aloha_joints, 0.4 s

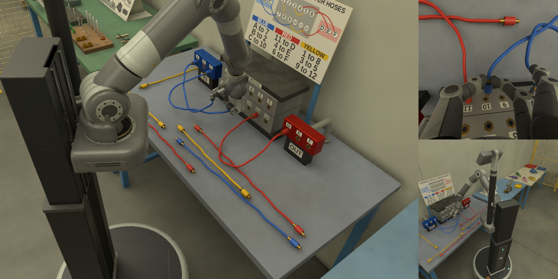R joints -17 43 24 107 -29 31 -73, 492 355 115, 3 16 -99, -47 87 13, 4, tips 0 -14 175, 30 94 176, 0 13 176, -30 106 172. Torso joints 866. Base. Camera 228 -830 1026, 11 73 -67, 99 -11 5
[-0.293, 0.758, 0.419, 1.872, -0.512, 0.536, -1.281, 0.02, 0.000, -0.014, 0.175, 0.030, 0.094, 0.176, 0.000, 0.013, 0.176, -0.030, 0.106, 0.172, 0.866, 0.000, 0.000, 0.000]

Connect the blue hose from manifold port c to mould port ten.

[-0.297, 0.860, 0.415, 1.766, -0.537, 0.542, -1.328, 0.00, 0.000, 0.013, 0.161, 0.030, 0.094, 0.176, 0.000, -0.025, 0.154, -0.030, 0.108, 0.171, 0.866, 0.000, 0.000, 0.000]
